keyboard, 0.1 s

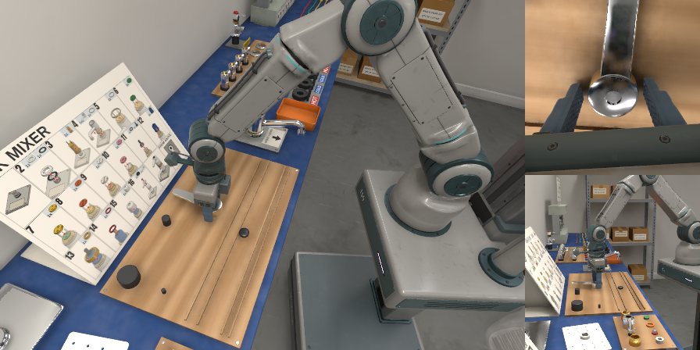R -75 623 436, 0 100 0, 14 0 99, 63. Camera 641, 6 75 66, 100 -9 0

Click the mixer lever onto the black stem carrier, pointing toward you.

> f1
